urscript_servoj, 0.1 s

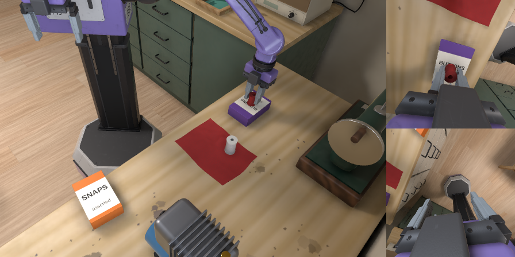R joints 145 1 64 80 116 103 -150, 419 63 322, 0 0 -100, 0 -100 0, 94. L joints 139 23 -53 95 50 -57 -104, 346 618 69, 7 -6 -100, -64 -77 0, 29. Torso joints 749. Camera 1099 400 763, -66 2 -75, -2 100 4
servoj([2.5237, 0.0240, 1.1208, 1.3904, 2.0215, 1.7934, -2.6159]) # right
rq_move(0) # right
servoj([2.4318, 0.4032, -0.9335, 1.6636, 0.8687, -0.9935, -1.8111]) # left
rq_move(177) # left
set_torso([0.749])

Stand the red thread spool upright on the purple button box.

servoj([2.4306, 0.4019, -0.9316, 1.6635, 0.8688, -0.9934, -1.8091]) # left
rq_move(69) # left
